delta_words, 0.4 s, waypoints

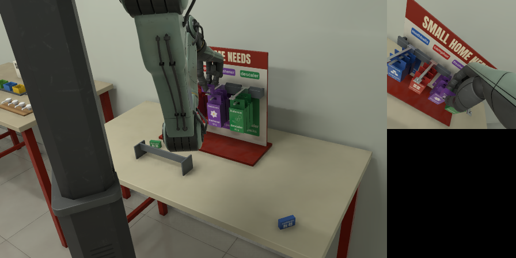R 10 469 1196, 0 100 -1, 61 1 79, 8, tips 20 43 148, 30 70 150, 8 71 149, -14 52 67. Base. Camera 1522, -4 47 88, 100 9 0

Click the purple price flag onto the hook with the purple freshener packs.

R down 4 tipaway 0 close 8t503521493i499488495m499491496r500500500 B500500500
